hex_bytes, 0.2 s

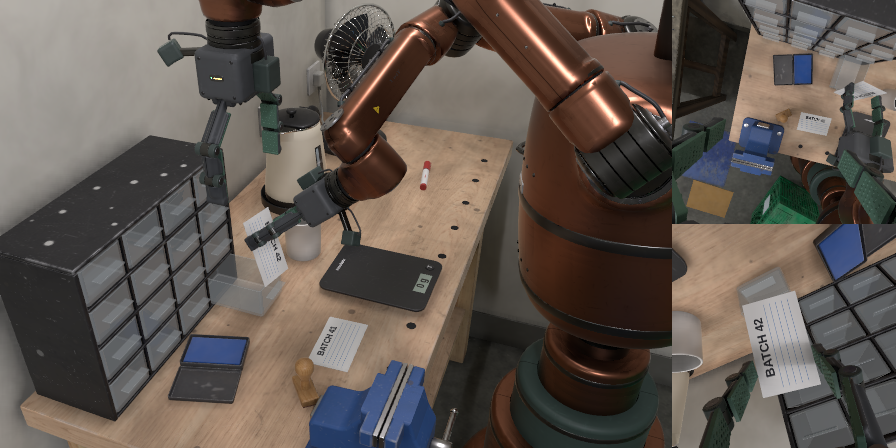R -123 643 973, -69 65 33, -50 -9 -86, 75. L -122 415 760, 0 100 0, 37 0 93, 138. Camera 823, 0 54 84, 100 1 0

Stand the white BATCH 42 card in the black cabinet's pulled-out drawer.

72C81A9157BA79F71B7D6800800800800800800000
